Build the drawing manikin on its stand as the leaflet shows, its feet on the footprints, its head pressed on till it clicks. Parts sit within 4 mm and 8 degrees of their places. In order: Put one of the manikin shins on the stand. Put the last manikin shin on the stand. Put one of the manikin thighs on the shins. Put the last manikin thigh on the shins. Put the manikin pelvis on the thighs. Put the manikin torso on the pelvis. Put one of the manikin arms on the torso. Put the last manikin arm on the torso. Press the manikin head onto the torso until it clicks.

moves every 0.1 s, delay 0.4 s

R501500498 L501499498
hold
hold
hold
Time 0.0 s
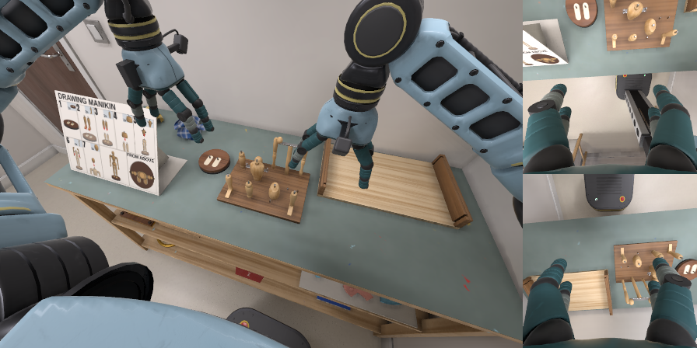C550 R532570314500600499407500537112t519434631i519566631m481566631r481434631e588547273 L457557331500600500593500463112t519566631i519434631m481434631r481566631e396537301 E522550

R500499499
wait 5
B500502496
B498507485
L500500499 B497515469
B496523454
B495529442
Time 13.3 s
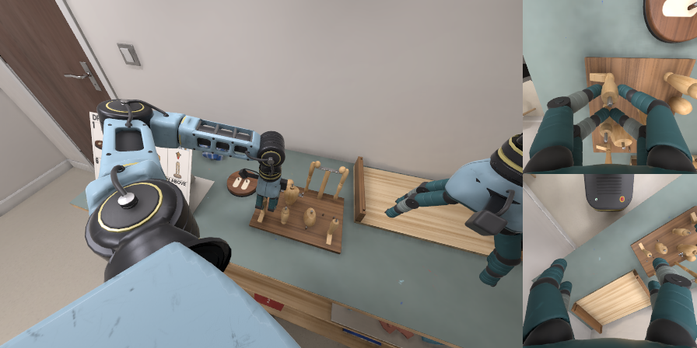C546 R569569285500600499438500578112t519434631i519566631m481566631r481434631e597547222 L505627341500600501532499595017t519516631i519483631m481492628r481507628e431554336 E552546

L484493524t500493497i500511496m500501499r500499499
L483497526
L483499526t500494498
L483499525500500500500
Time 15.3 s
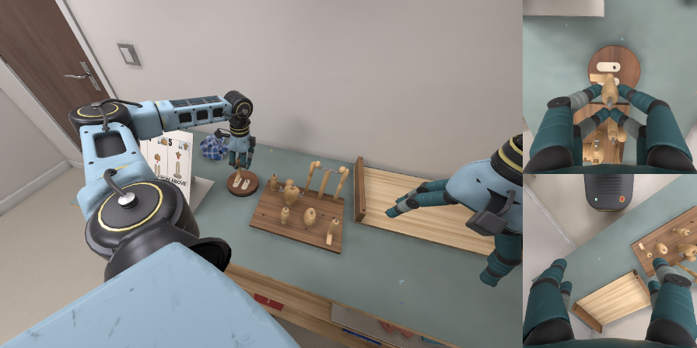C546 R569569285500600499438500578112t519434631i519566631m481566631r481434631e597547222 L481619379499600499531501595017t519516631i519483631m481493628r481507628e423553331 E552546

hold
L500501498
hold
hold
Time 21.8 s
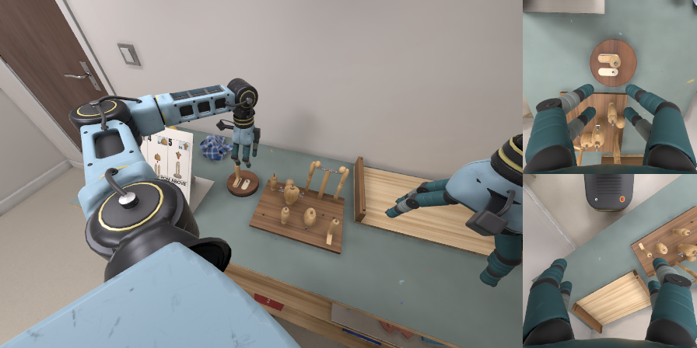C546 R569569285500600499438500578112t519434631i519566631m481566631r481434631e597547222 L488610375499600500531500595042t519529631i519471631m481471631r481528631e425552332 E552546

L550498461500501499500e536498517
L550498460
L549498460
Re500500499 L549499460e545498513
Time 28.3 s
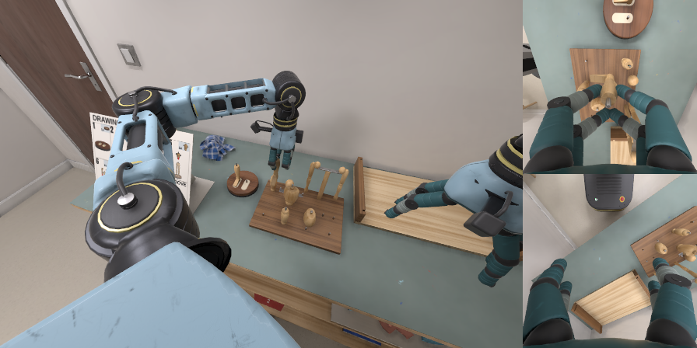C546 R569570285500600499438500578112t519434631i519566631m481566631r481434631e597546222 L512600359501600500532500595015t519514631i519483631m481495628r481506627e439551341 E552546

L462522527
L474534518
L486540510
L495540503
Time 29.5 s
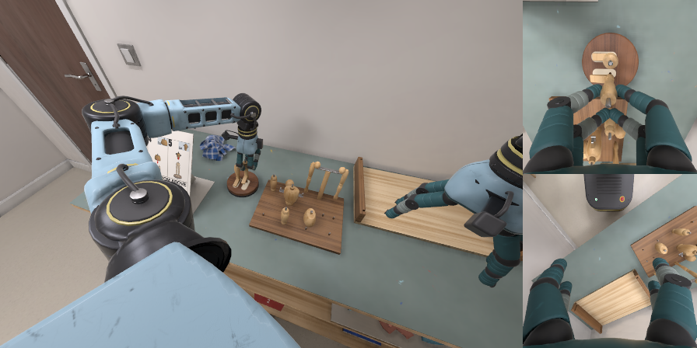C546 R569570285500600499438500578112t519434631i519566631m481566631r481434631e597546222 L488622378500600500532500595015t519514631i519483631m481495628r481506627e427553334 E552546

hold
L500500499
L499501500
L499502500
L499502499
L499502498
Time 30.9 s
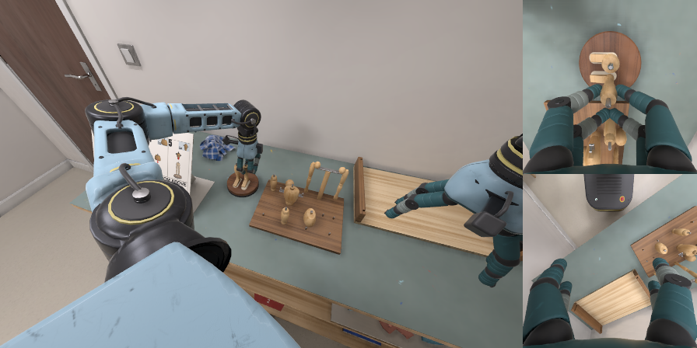C546 R569570285500600499438500578112t519434631i519566631m481566631r481434631e597546222 L488626378500600500532500595015t519514631i519483631m481495628r481506627e428553334 E552546

L500503499
L499503499
L499503498
L499504498
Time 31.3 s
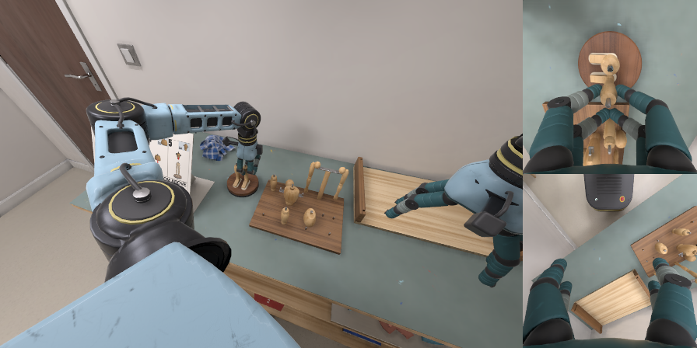C546 R569570285500600499438500578112t519434631i519566631m481566631r481434631e597546222 L488627378500600500532500595015t519514631i519483631m481495628r481506627e428554334 E552546

L500504498
hold
L500499498i500525489m500512494r500488494
hold
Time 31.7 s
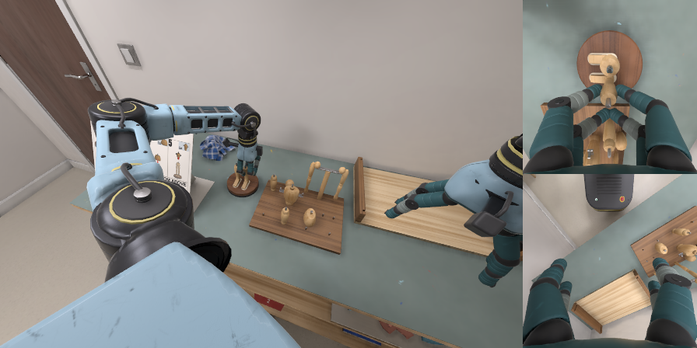C546 R569570285500600499438500578112t519434631i519566631m481566631r481434631e597546222 L488629378500600500532500595015t519514631i519483631m481495628r481506627e428554335 E552546

hold
hold
hold
L500499499
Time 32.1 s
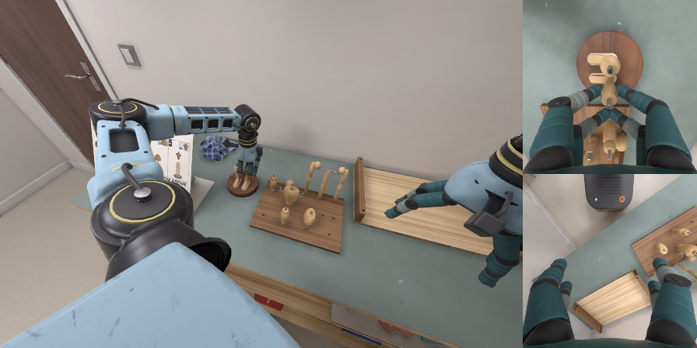C546 R569570285500600499438500578112t519434631i519566631m481566631r481434631e597546222 L488629379500600500532500595015t519515631i519484630m481495628r481506627e428554335 E552546

Lt500491498i500514495m500507497r500493497
Lt500499500i500501500m500501500r500499500
Lt500502500i500498500m500498500r500502500
Lt500504500i500496500m500496500r500504500
Lt500509500i500491500m500488501r500511501
Lt500514499i500486499m500481502r500518502
L499499498t500510500i500491500m500483503r500517503
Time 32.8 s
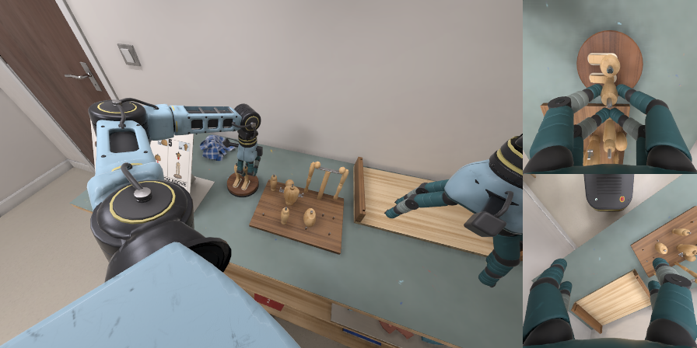C546 R569570285500600499438500578112t519434631i519566631m481566631r481434631e597546222 L488629379500600500532500595017t519516631i519482631m481494628r481507628e428554335 E552546

Lt500505500i500496500m500488502r500512502
Lr500507501
hold
L500499499m500498500
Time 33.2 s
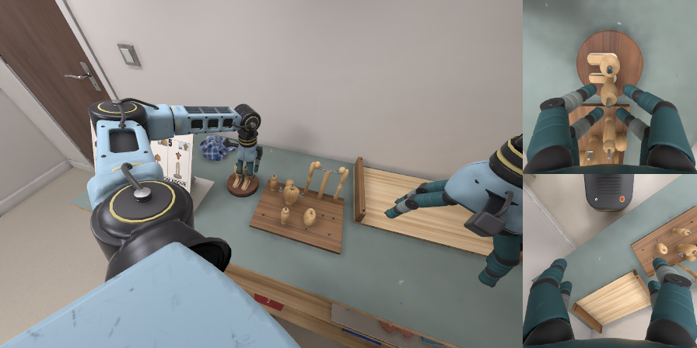C546 R569570285500600499438500578112t519434631i519566631m481566631r481434631e597546222 L488629378500600500532500595039t519527631i519472631m481480630r481519630e428554335 E552546

hold
L500498499r500501500
L500495499
L500490498
L500483498
L501475498
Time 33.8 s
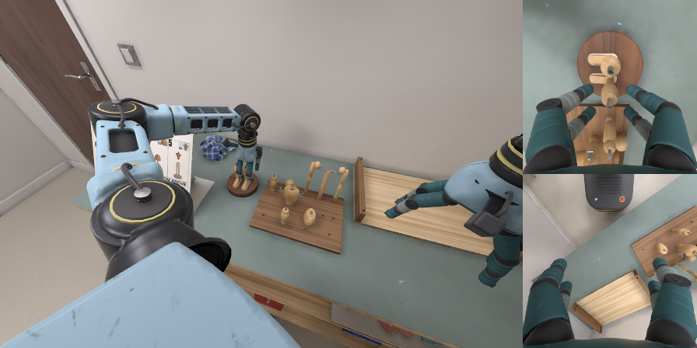C546 R569570285500600499438500578112t519434631i519566631m481566631r481434631e597546222 L488629378500600500532500595043t519530631i519470631m481471631r481529631e428554335 E552546

L502467498
L505462493
L510462484
L518468473
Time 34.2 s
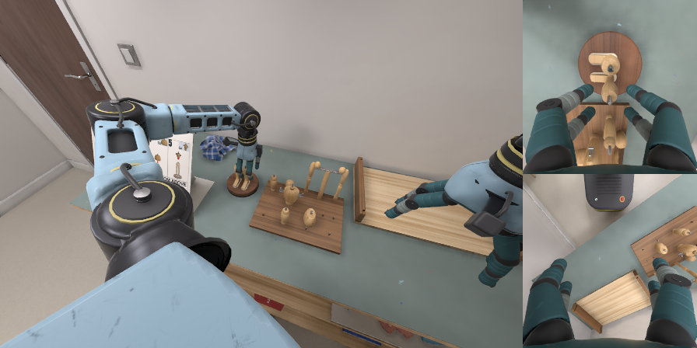C546 R569570285500600499438500578112t519434631i519566631m481566631r481434631e597546222 L488626378500600500532500595043t519530631i519470631m481471631r481529631e427553334 E552546

L525480464
L531490458
L534497454
L536499452
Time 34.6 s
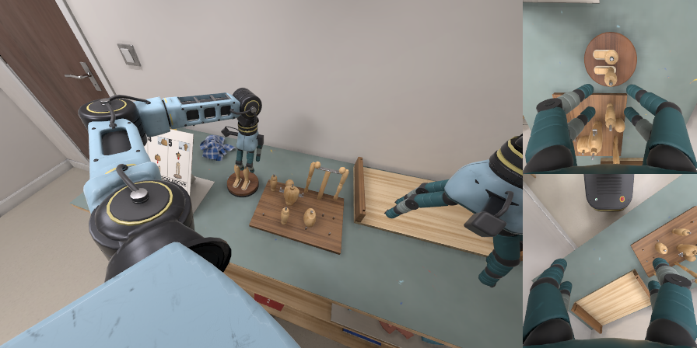C546 R569570285500600499438500578112t519434631i519566631m481566631r481434631e597546222 L489615377500600500532500595043t519530631i519470631m481471631r481529631e426552333 E552546

L536499452
L536498452
L536499452
L535502452
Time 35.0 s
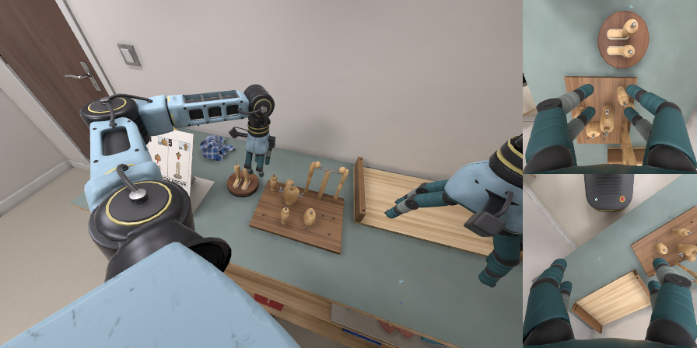C546 R569570285500600499438500578112t519434631i519566631m481566631r481434631e597546222 L498610365500600501532499595043t519530631i519470631m481471631r481529631e428552335 E552546

L532506454e531504514
L528515460
L521528470
L514540480
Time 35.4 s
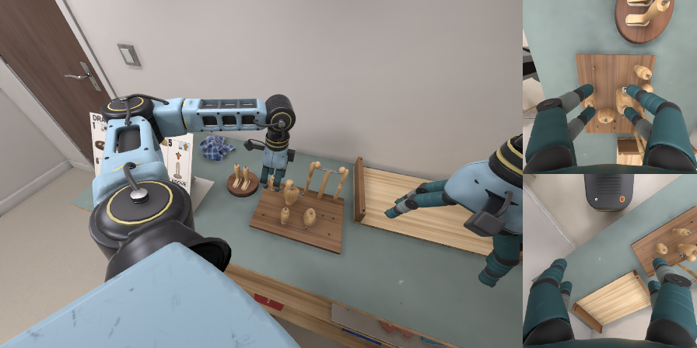C546 R569570285500600499438500578112t519434631i519566631m481566631r481434631e597546222 L510610349499600501532499595043t519530631i519470631m481471631r481529631e435553339 E552546

L506544489
L501542495
L499536498
L499527499
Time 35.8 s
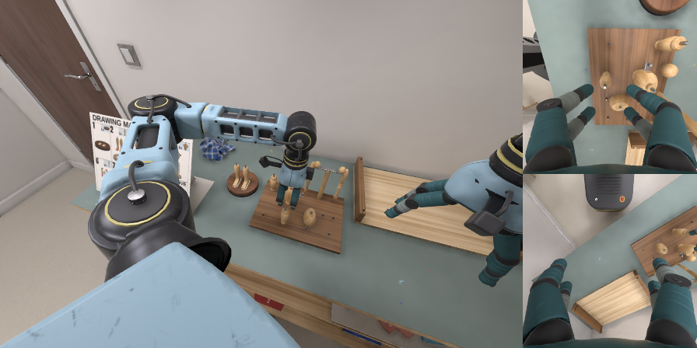C546 R569570285500600499438500578112t519434631i519566631m481566631r481434631e597546222 L520614336499600501532500595043t519530631i519470631m481471631r481529631e444555343 E552546

L500518499
L500510499
L500505499
hold
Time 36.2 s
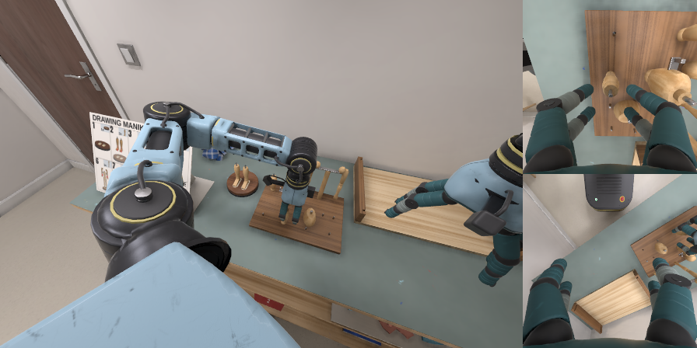C546 R569569285500600499438500578112t519434631i519566631m481566631r481434631e597546222 L521628334499600500532500595043t519530631i519470631m481471631r481529631e447559343 E552546

hold
hold
Lt500495500i500505500m500505500r500496500
Lt500488500i500512500m500512500r500488500
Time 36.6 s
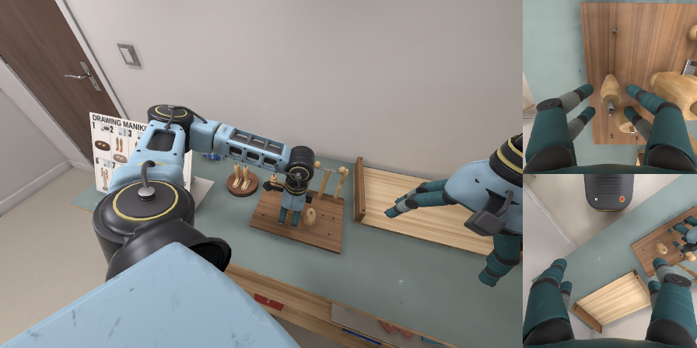C546 R569569285500600499438500578112t519434631i519566631m481566631r481434631e597546222 L522633334500600500532500595043t519530631i519470631m481471631r481529631e448560343 E552546

Lt500488500i500512500m500512500
Lt500488500i500512500m500513500r500488500
Lt500498499i500504499m500504499r500497499
Lt500494497i500512495m500509496r500491496
Lt500488494i500521491m500516492r500484493
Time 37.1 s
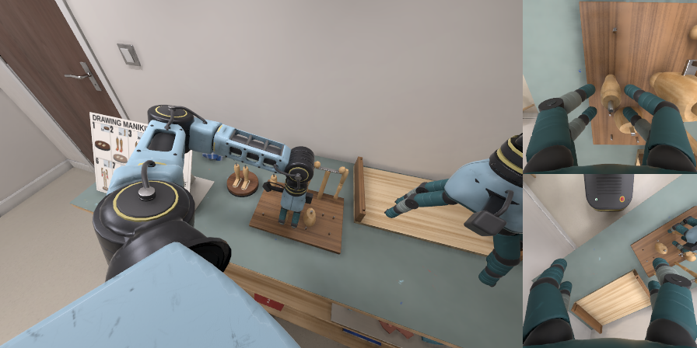C546 R569569285500600499438500578112t519434631i519566631m481566631r481434631e597546222 L522634334500600500532500595033t519524631i519475631m481475631r481525631e448561343 E552546

Lt500484493i500524489m500519490r500481491
Lt500485494m500513493r500487494
Lt500486495i500522491m500508497r500492497
Lt500491498i500515495m500501500r500499500
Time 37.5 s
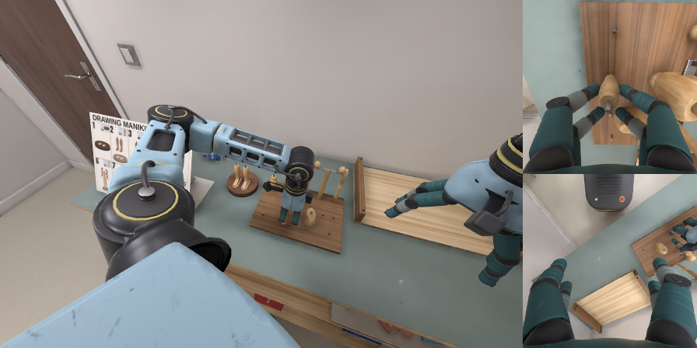C546 R569569285500600499438500578112t519434631i519566631m481566631r481434631e597546222 L522633334500600500532500595022t519519631i519481631m481486630r481515630e448561343 E552546

Lt500493498i500512496m500498501r500502501
hold
hold
L500497499
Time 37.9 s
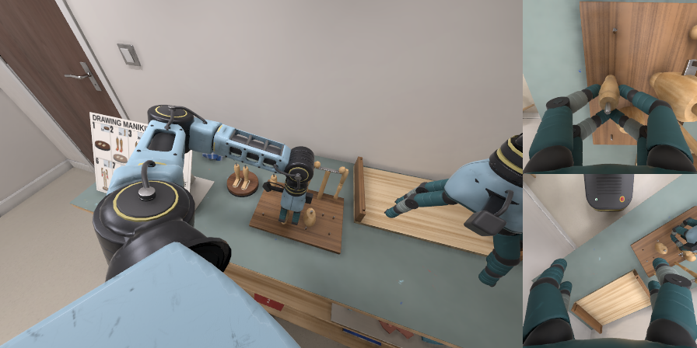C546 R569569285500600499438500578112t519434631i519566631m481566631r481434631e597546222 L522634334500600500532500595020t519517630i519482631m481495627r481506627e448561343 E552546

L500494499
L500488499
L500483499
L500476499
L501470498
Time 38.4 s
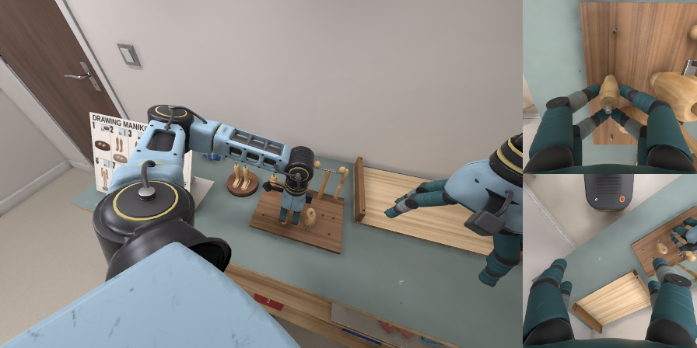C546 R569569285500600499438500578112t519434631i519566631m481566631r481434631e597546222 L522633334500600500532500595020t519518631i519481631m481493627r481508627e448561343 E552546

L501462498
L501457499t500490497i500515495m500503499r500497499
L498454502t500489497i500517494m500505498r500495498
L495454505t500487496i500519492m500507497r500493497
